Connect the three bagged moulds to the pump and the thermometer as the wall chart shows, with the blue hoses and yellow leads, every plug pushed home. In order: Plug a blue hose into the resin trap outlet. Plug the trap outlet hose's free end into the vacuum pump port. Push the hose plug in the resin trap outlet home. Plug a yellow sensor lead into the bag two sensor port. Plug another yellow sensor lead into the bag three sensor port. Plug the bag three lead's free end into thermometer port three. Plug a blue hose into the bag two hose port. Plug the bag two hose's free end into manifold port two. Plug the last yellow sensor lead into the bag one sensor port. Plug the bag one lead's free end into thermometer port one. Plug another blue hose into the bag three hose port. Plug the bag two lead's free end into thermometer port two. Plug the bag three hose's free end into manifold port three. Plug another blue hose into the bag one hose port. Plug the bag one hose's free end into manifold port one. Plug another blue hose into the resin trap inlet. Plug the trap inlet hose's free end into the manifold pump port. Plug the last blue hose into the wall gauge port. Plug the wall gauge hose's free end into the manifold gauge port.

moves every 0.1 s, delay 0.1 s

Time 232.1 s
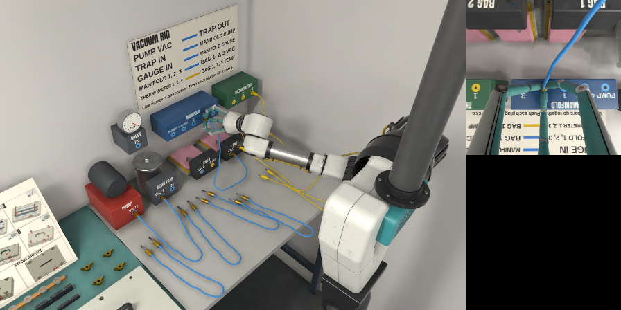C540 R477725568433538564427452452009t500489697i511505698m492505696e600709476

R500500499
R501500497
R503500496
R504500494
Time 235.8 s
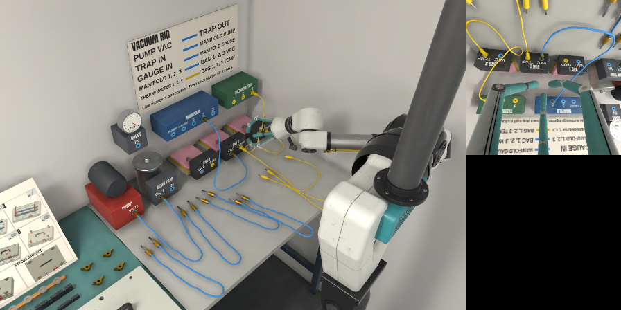C540 R521730547437561547423459450024t500481700i516510700m484509699e649685480

R531546475495496494500
R526549477496497495500
R522549480496498496500
R516548484497498496500
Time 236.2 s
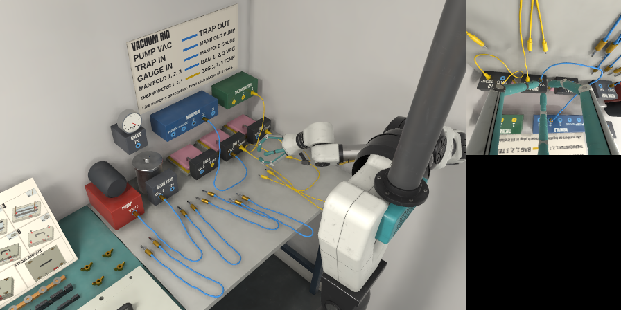C540 R532746539439567542423461449024t500481700i516510700m484509699e657683475

R510543490498498496500
R505535494498498497500
R502527497
R501515498
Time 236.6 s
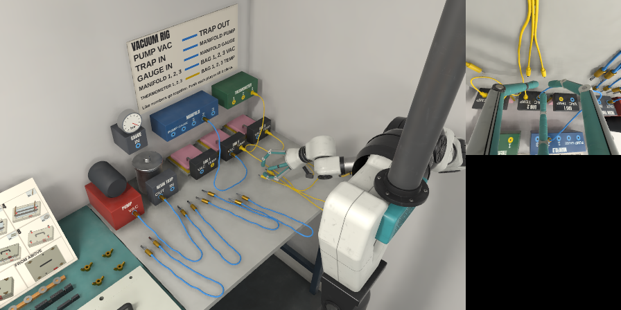C540 R535760536441571538423463449024t500481700i516510700m484509699e657687471

R500507498
hold
hold
hold
R500500499500499499500
